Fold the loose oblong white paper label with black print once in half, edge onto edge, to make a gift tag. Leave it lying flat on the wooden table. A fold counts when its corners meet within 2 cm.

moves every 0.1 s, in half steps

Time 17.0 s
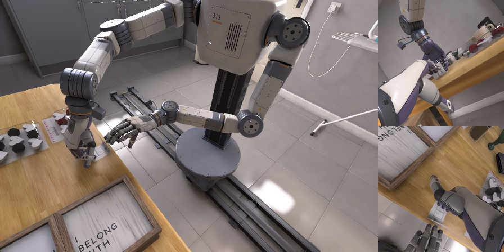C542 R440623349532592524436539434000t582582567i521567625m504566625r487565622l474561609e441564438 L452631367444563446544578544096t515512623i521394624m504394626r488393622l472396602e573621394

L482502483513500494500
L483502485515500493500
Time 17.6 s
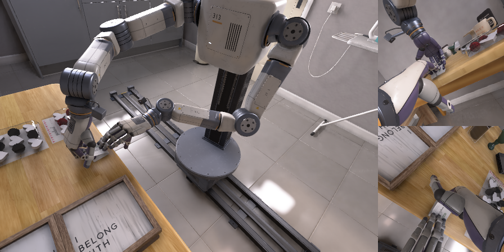C542 R440623349532592524436540434000t582582567i521567625m504567625r487565622l474561609e441564438 L448632364448573455548569554096t515512623i521394624m504393625r488393622l472396602e568619393

R491488489 L499498498513502494500
R480488480 L500496500512502493500m500502500
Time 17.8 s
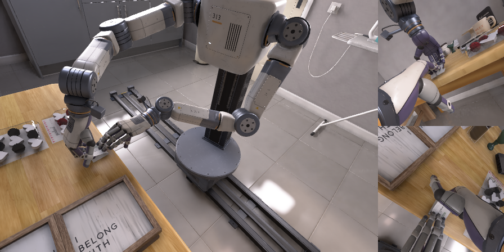C542 R439621349532592524436540434000t582582567i521569626m504567625r487565622l474561609e441563437 L448631364449575458550565557096t515512623i521394624m504392625r488393622l472396602e568619393

R478482476 L501500497510502494500e496492486
R481470481 L499504498510500494500
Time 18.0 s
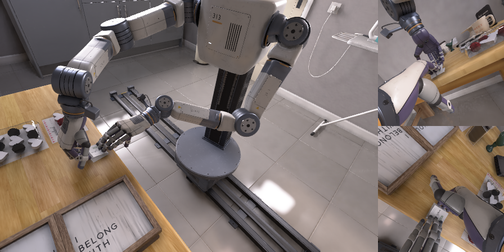C542 R437620346532591525436540434000t582582567i521569626m504567625r487565622l474561609e443562434 L448631364450578461552562559096t515512623i521394624m504392625r488393622l472396602e568619392

R490456488 L499512498510500494500
R494446494499500503500 L497516499509502492500m499503501
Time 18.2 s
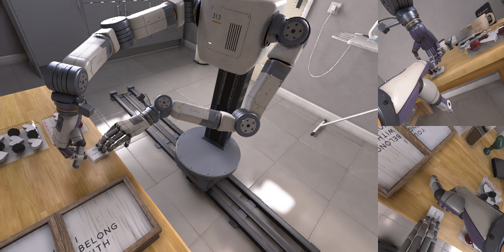C542 R436616345532591525436540435000t582582567i521569626m504567625r487565622l474561609e444560433 L448632364452580464553559561096t515512623i521394624m504392625r487393621l472396602e567618391

R503440501494500506500 L499518498506502494500
R508440509492500510500 L495518496
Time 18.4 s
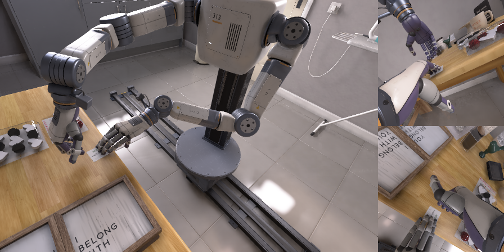C542 R436610345531592523435538434000t582582567i521569626m504567625r487565622l474561609e443557433 L448633364453581466554557561096t515512623i521393624m504392625r487393621l472396602e567618391

R512446516490500511500 L492518491m500504501
R514456515491500508500e474492530 L487516487i500502501m500505501
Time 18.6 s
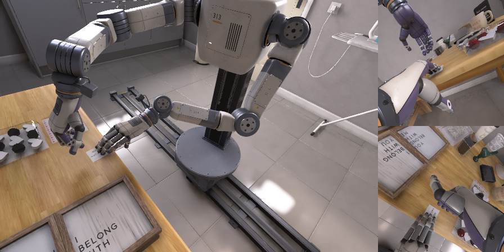C542 R437604346527594520434533433000t582582567i521569626m504567625r487565622l474561609e439555437 L447633364453581465554558561096t515512623i521393624m504391624r487392621l472396602e566617391

R512468511493500504500 L484514482m500506502r500502501
R510480508497500502500 L484514482i500503501
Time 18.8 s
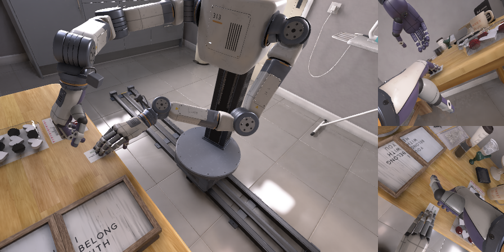C542 R439601348525595517433530432000t582582567i521569626m504567625r487565622l474561609e437555440 L446633363452581465554558561096t515512623i521393624m504391624r487392621l472396602e565617391

R503490505 L490514485m500507502r500503501
hold
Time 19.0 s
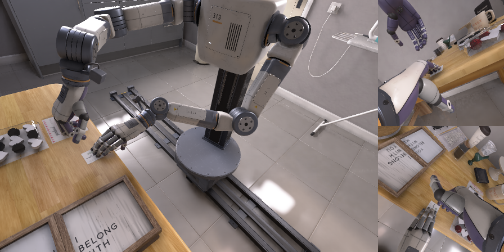C542 R439599348524596516433529432000t582582567i521569626m504567625r487565622l474561609e436554441 L444633361452581465554558561096t515512623i521393624m504392624r488392621l472396602e564616390

R499502498500500500500 Li500503501m499507502
Lm499508502r500503501
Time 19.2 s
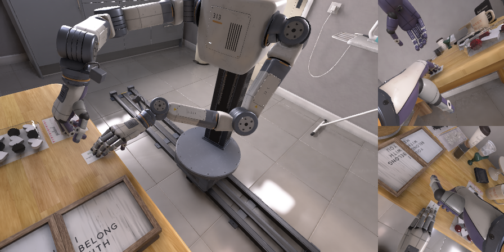C542 R439599349524596516433529432000t582582567i521569626m504567625r487565622l474561609e436554441 L444633361452581465554558561096t515512623i521394624m504392625r488392621l472396602e564616390

hold
R497496499t501485517i500507500m500509500r500511500l501513500 L500506496
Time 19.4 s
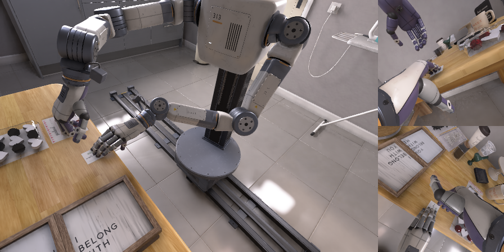C542 R439599349524596516433528432000t582582567i521569626m504567625r487565622l474561609e436554441 L444633361452581465554558561096t515512623i521394624m504392625r488393622l472396602e564616390

R497486499501502502500t494466535i500519500m500521500r500522500l500526501 L498488494
R498476504499502503500t476446547i500529500m500527501r500532500l498536495 L501466494m499508502
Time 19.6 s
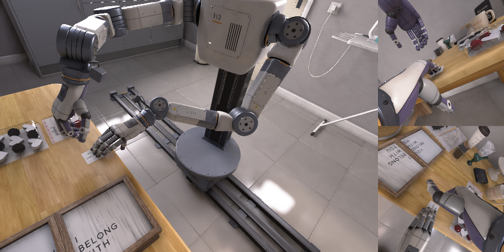C542 R439598349524596516433528432000t583566585i521577626m504577626r487576622l473575611e436554441 L444632361453581466554558561096t515512623i521395624m504394625r488394622l472396602e564616390

R499468510499502506500t444430540i500529498m500525501r500526501l500523494 L507448496e497488481
R497464518t441441521m500519499r500519499l500513495 L521436499i500499500m499503501r500499499e508492476
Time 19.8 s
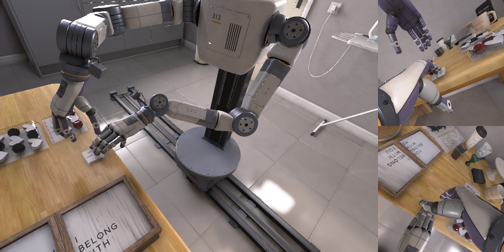C542 R439595349522596516432527432058t559524619i521599626m504596627r487597623l472596606e436552442 L445628360453582466555557562096t515512623i521396625m503400627r488395622l472396602e564615388

R495466522499502506500t459463504r500510499l500508496 L539432499m500496499e523496473
R494472528t481485497 L558438499i500499500m501494499
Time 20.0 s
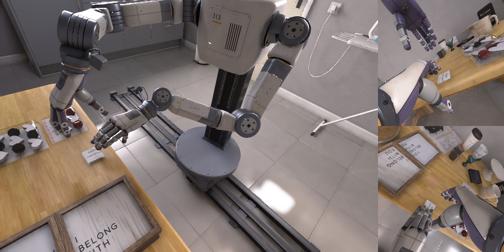C542 R438592351521597515431525432096t522493625i521606624m504605626r487605622l472601604e434551443 L448621361454582466555556562096t515512623i521395624m503399627r488394622l472396602e566615386

R492476529500502504500t493495498 L574448498i500499500m501494499r500499500
R491478531500502504500 L582462498
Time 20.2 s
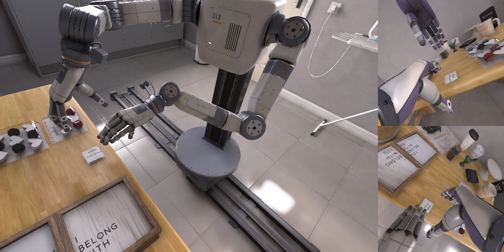C542 R437589354520597515430524433096t517488623i521606624m504606625r487607622l471604602e432549446 L455616361453582466555556562096t515512623i521395624m504395626r488394621l472396602e571616384

R493480533499502506500 L586470498
R492482536499500506500 L586478498e569508482
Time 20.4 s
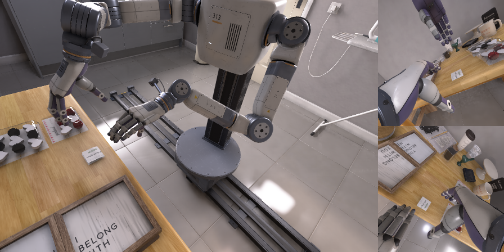C542 R437587357518597514429523433096t516488623i521606624m504606625r487607622l472604602e431549449 L464612360453582466555556562096t515512623i521394624m504394626r488393622l472396602e578617382

R491486534500500504500 L585484500e572506483
R493490530500500504500 L575488500e565504487
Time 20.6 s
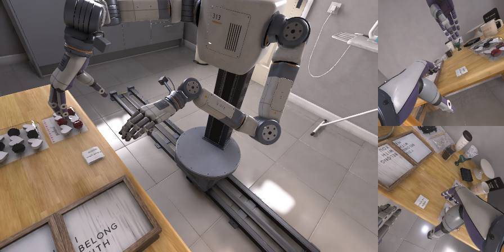C542 R435585361516598514429521433096t516488623i521606624m504606625r487607622l472604602e429548452 L472611361453582466555556562096t515512623i521394624m504394626r488393622l472396602e585617381

R493492523 L561492499e552502493
R495494515 L539498499e536500496
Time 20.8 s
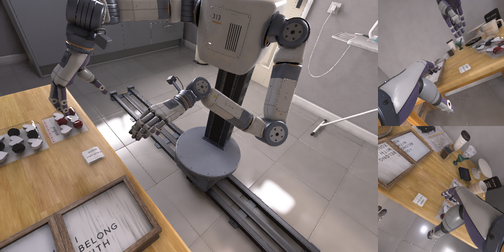C542 R435585363515598514428520433096t516488623i521606624m504606625r487607622l472604602e428548454 L479610361453582466555556562096t515512623i521394624m504394626r488393622l472396602e591618380

R497498507500502500500 L519500500
R499500503
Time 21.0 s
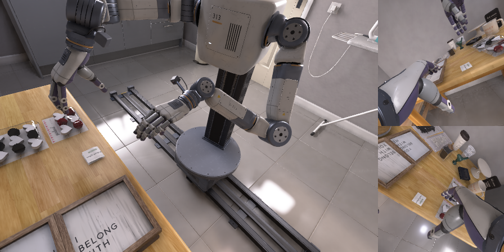C542 R435584364515598513428520433096t515488623i521606624m504606625r487607622l472604602e428548455 L481610361454582466555556562096t515512623i521394624m504394626r488393622l472396602e593618380

hold
hold
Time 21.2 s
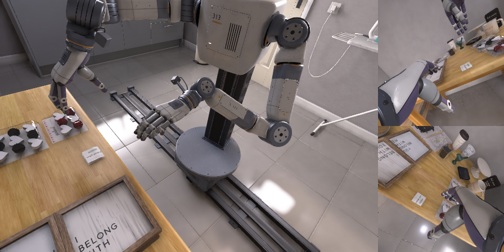C542 R434584364515598513428520434096t515488623i521606624m504606625r487607622l472604602e427548455 L481610361454582467555556562096t515512623i521394624m504394626r488393622l472396602e593618380

hold
hold
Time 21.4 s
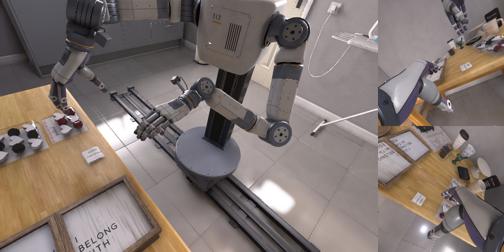C542 R434584364515598513428520434096t515488623i521606624m504606625r487607622l472604602e427548455 L481610361454582467555556562096t515512623i521394624m504394626r488393622l472396602e593618380

hold
hold
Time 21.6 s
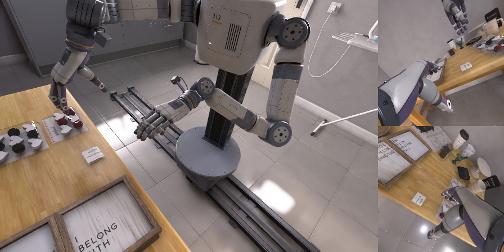C542 R434584364515598513428520434096t515488623i521606624m504606625r487607622l472604602e428548455 L481610361454582467555556562096t515512623i521394624m504394626r488393622l472396602e593618380

hold
hold
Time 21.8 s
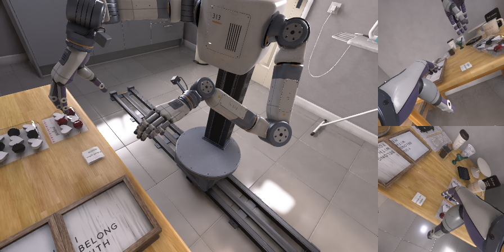C542 R434584364515598513428520434096t515488623i521606624m504606625r487607622l472604602e428548455 L481610361454582466555556562096t515512623i521394624m504394626r488393622l472396602e593618380

done
